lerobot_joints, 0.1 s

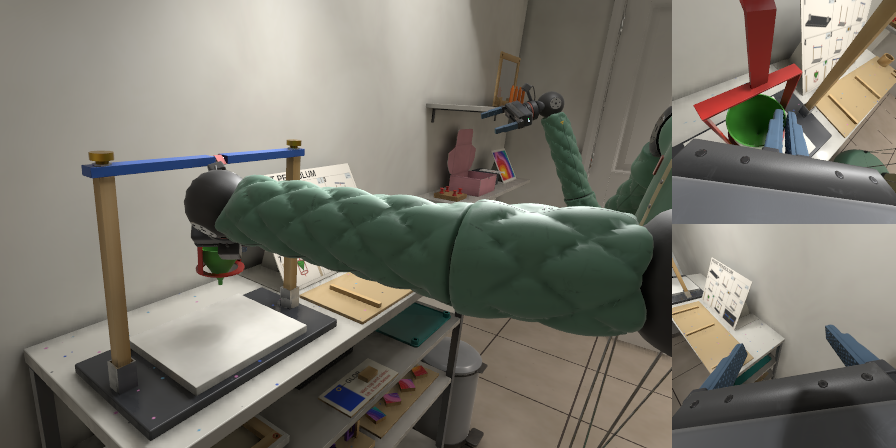R joints 9 41 41 133 -100 85 -30, 573 -515 409, 84 43 -34, 54 -76 36, 110. L joints 66 73 -70 86 -48 54 -64, 840 538 204, 42 -71 -57, -85 -53 3, 5. Torso joints 734. Base. Camera 379 1115 465, 41 -87 -28, -90 -44 6
{"right_j1.pos": 8.8, "right_j2.pos": 40.8, "right_j3.pos": 40.8, "right_j4.pos": 132.5, "right_j5.pos": -99.8, "right_j6.pos": 85.0, "right_j7.pos": -30.1, "right_grip.pos": 100, "left_j1.pos": 66.2, "left_j2.pos": 73.0, "left_j3.pos": -69.6, "left_j4.pos": 85.8, "left_j5.pos": -48.1, "left_j6.pos": 54.1, "left_j7.pos": -63.6, "left_grip.pos": 5, "t1.pos": 733.8, "forward.pos": 0.0, "left.pos": 0.0, "turn_left.pos": 0.0}

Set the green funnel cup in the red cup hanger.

{"right_j1.pos": 8.8, "right_j2.pos": 40.8, "right_j3.pos": 40.7, "right_j4.pos": 132.5, "right_j5.pos": -99.9, "right_j6.pos": 85.0, "right_j7.pos": -30.1, "right_grip.pos": 100, "left_j1.pos": 65.5, "left_j2.pos": 72.7, "left_j3.pos": -69.8, "left_j4.pos": 85.5, "left_j5.pos": -48.3, "left_j6.pos": 53.8, "left_j7.pos": -64.0, "left_grip.pos": 6, "t1.pos": 733.9, "forward.pos": 0.1, "left.pos": 0.0, "turn_left.pos": 0.0}
